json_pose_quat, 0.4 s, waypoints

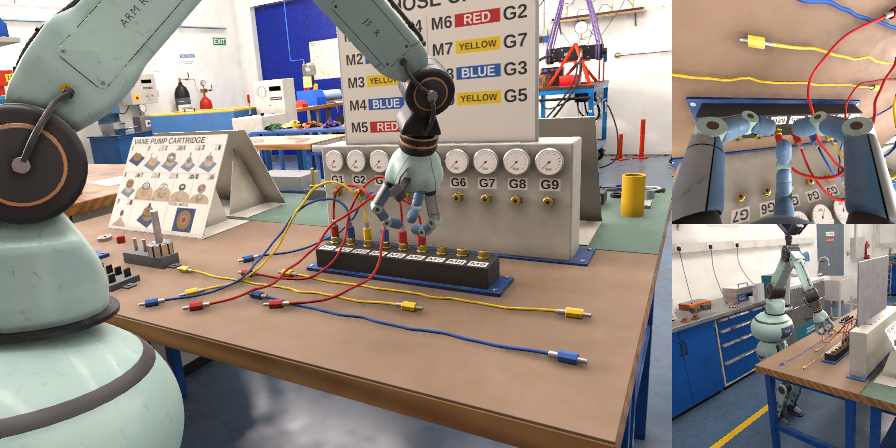R 497 -180 926, 21 27 -94, 32 89 33, 21, tips 0 -19 133, 16 10 132, -16 9 132. Base. Camera -315 -592 1179, 80 55 -25, 55 -83 -9
{"arm": {"position": [0.497, -0.180, 0.926], "rotation": [0.079, 0.178, 0.969, 0.154], "gripper": 0.021, "thumb": [0.000, -0.019, 0.133], "index": [0.016, 0.010, 0.132], "middle": [-0.016, 0.009, 0.132]}, "base": [0.000, 0.000, 0.000]}

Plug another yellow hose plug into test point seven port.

{"arm": {"position": [0.462, -0.159, 0.916], "rotation": [0.038, 0.083, 0.995, -0.044], "middle": [-0.015, 0.009, 0.132]}}
